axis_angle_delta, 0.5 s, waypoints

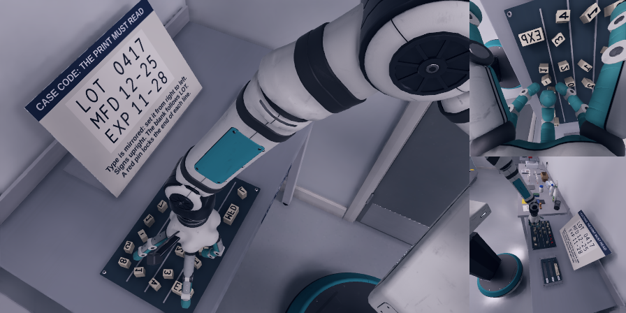R 460 326 67, -1 8 -100, 69 -72 -7, 92, tips 0 -119 127, 112 -36 129, 14 18 146, 13 -17 94, -22 -7 146. Base. Camera 194 454 849, 41 -37 -83, -66 -75 0

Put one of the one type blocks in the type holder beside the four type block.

position: -1.1 1.5 -1.3; rotation: 0.81 0.31 -0.50 0.4; gripper: 9.3; thumb: 0.0 0.0 0.0; index: 0.0 0.0 0.0; middle: 0.0 0.0 0.0; ring: 0.0 0.0 0.1; little: 0.0 0.0 0.0
base: 0.0 0.0 0.0
